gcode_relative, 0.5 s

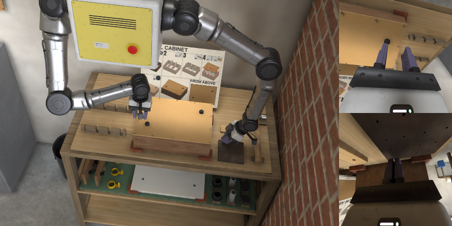R 46 -483 60, 0 50 -87, -100 0 0, 3. L -10 -76 228, 0 0 -100, 0 100 0, 36. Base. Camera -1106 -268 1416, 69 4 -73, 11 -99 5

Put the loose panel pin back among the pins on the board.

T1 G91 G1 X2.1 Y-1.2 Z-1.7 A0.0 B0.0 C0.0 S5.0
